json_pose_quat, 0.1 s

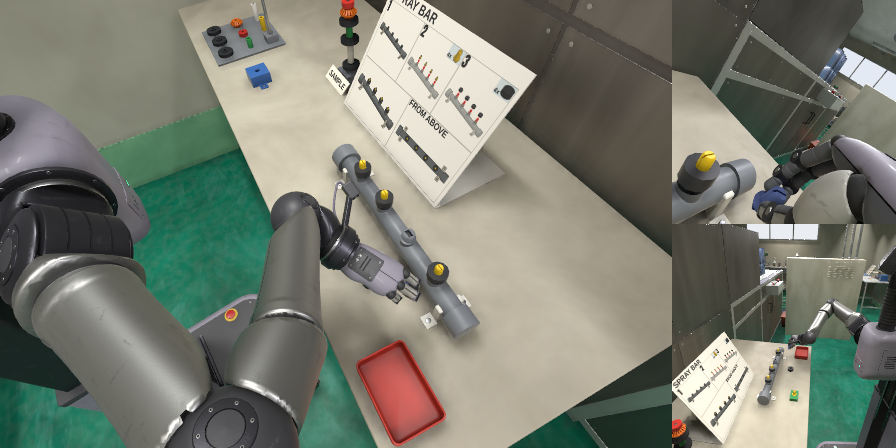R 405 -330 120, 37 -22 -90, 20 -93 31, 6, tips 13 30 104, 20 49 105, 6 48 105, -9 35 47. Base. Camera 231 -478 629, 25 50 -83, 83 -55 -8
{"arm": {"position": [0.405, -0.330, 0.120], "rotation": [0.137, 0.967, 0.128, 0.174], "gripper": 0.006, "thumb": [0.013, 0.030, 0.104], "index": [0.020, 0.049, 0.105], "middle": [0.006, 0.048, 0.105], "ring": [-0.009, 0.035, 0.047]}, "base": [0.000, 0.000, 0.000]}

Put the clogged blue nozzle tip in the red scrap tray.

{"arm": {"position": [0.377, -0.359, 0.105], "rotation": [0.133, 0.976, 0.021, 0.173], "gripper": 0.000, "thumb": [0.014, 0.047, 0.097], "index": [0.019, 0.043, 0.102], "middle": [0.005, 0.039, 0.100], "ring": [-0.009, 0.036, 0.047]}}
